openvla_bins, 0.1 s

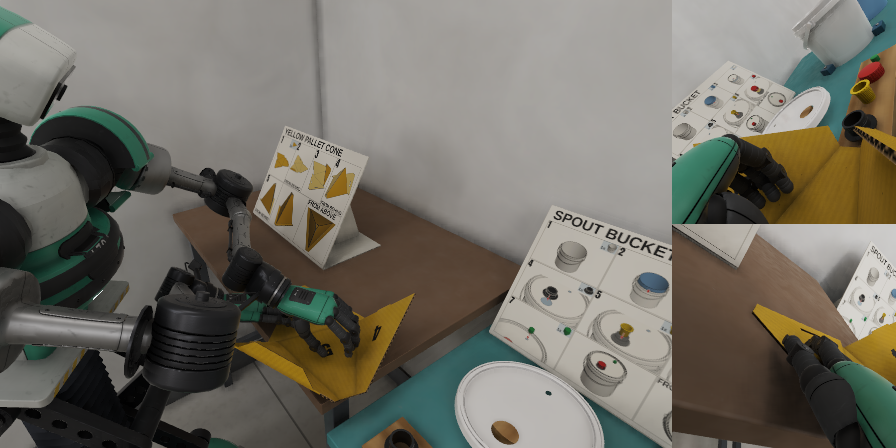R -156 237 874, 28 82 50, 93 -36 6, 30, tips 56 104 74, 28 144 94, 4 155 99, -18 145 97, -40 122 85. L -2 228 724, 41 83 37, -86 22 46, 39, tips 15 -20 125, 21 -74 125, 4 -75 125, -12 -75 122, -28 -78 110. Base. Camera 1392, -4 -88 -46

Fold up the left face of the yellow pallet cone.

128 128 128 128 128 128 72 128 128 128 128 128 129 128 126 129 128 128 128 128 128 128 128 129 129 128 128 128 106 128 128 128 128 128 128 128 128 128 128 128 128 128 128 128 128 128 128
